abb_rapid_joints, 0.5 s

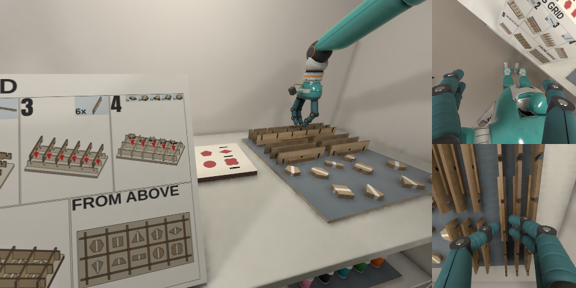R joints 72 101 -98 63 124 -63 -1, 333 -715 93, 0 0 -100, 86 -51 0, 14, tips 0 -16 146, 12 15 147, -12 15 147. L joints 119 65 -52 107 -54 115 -8, 338 154 454, 0 0 -100, 0 -100 0, 126, tips 0 75 145, 12 -74 147, -12 -74 147. Torso joints 466. Base. Head -46 25. Camera 171 -66 267, 63 -65 -42, -72 -70 0
T_ROB_R: MoveAbsJ [71.9,101.4,-98.0,62.6,124.2,-62.9,-1.3], vmax, fine, tool0;
T_ROB_R: g_MoveTo 14.4;
T_ROB_R: Set_thumb [0.0,-16.1,145.5];
T_ROB_R: Set_index [11.5,15.4,147.1];
T_ROB_R: Set_middle [-11.5,15.4,147.1];
T_ROB_L: MoveAbsJ [118.6,65.0,-52.0,107.2,-53.9,115.2,-8.3], vmax, fine, tool0;
T_ROB_L: g_MoveTo 126.1;
T_ROB_L: Set_thumb [0.0,75.1,145.4];
T_ROB_L: Set_index [11.5,-74.1,146.5];
T_ROB_L: Set_middle [-11.5,-74.1,146.5];
Set_torso [465.6];
Set_base [0.0,0.0,0.0];
Set_head [-45.7,25.1];

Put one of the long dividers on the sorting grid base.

T_ROB_R: MoveAbsJ [74.4,89.8,-101.6,44.1,126.3,-67.7,-6.2], vmax, fine, tool0;
T_ROB_R: g_MoveTo 11.5;
T_ROB_R: Set_thumb [0.0,-15.1,145.5];
T_ROB_R: Set_index [11.5,13.8,146.6];
T_ROB_R: Set_middle [-11.5,13.8,146.6];
T_ROB_L: MoveAbsJ [118.1,65.0,-52.1,107.3,-54.1,115.0,-8.5], vmax, fine, tool0;
Set_torso [467.1];
Set_head [-45.7,25.0];
